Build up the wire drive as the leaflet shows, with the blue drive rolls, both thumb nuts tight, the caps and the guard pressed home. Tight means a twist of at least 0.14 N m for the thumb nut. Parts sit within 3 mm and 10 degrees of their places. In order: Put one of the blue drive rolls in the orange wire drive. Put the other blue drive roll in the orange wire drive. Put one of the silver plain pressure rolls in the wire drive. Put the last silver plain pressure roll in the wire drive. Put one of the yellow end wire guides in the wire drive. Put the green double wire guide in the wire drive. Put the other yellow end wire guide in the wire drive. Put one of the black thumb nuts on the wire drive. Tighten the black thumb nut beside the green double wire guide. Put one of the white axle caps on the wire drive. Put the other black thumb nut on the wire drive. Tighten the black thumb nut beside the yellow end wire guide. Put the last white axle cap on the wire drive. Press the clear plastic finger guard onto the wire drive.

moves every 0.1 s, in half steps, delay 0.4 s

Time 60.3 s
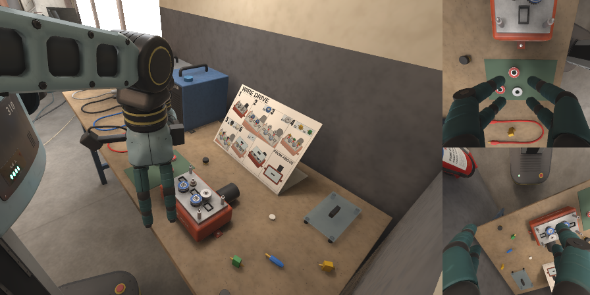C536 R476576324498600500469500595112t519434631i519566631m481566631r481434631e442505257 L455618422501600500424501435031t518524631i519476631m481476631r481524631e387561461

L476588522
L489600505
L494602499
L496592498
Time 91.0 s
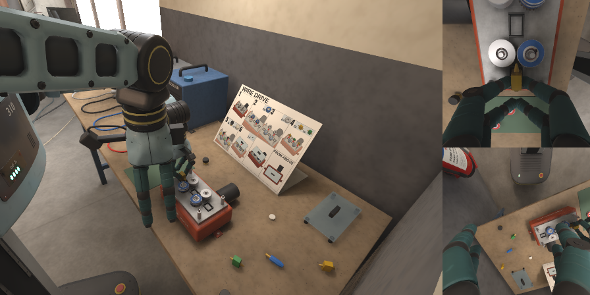C536 R476576324499600499469500595112t519434631i519566631m481566631r481434631e442505257 L472633397500600500424500435008t519512630i519488630m481495628r481506628e415569447

hold
hold
hold
hold
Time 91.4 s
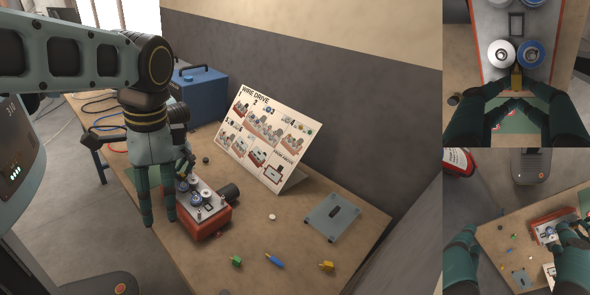C536 R476576324499600499469500595112t519434631i519566631m481566631r481434631e442505257 L472634397500600500424500435008t519512630i519488630m481495628r481506628e416569447

L496502498
hold
L496504498
hold
hold
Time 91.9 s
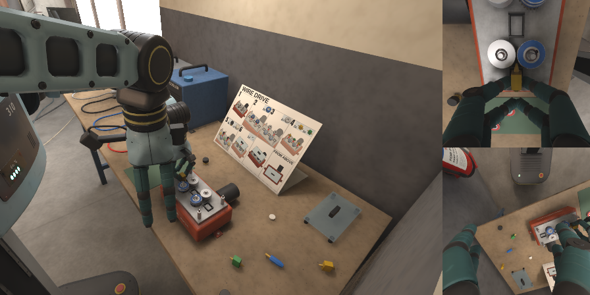C536 R476576324499600499469500595112t519434631i519566631m481566631r481434631e442505257 L472634397500600500424500435008t519512630i519488630m481495628r481506628e416569447

hold
Lt500493497i500512495m500508496r500492496
Lt500501500i500501500m500499500r500500501
Lt500502500i500498500m500498500r500502500
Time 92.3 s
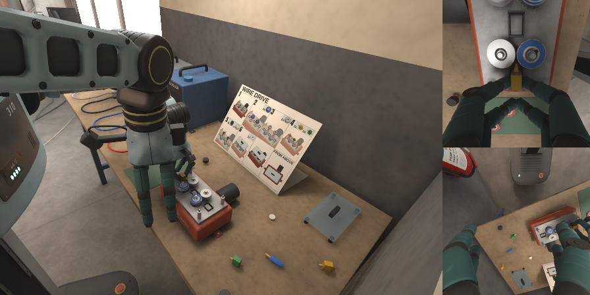C536 R476576324499600499469500595112t519434631i519566631m481566631r481434631e442505257 L472634397500600500424500435008t519512630i519488630m481495628r481506628e415570447

L499500498t500504500i500496500m500496500r500504500
Lt500508501i500493500m500491501r500510501
Li500492500m500489502r500511502
Li500494500m500489502r500510502
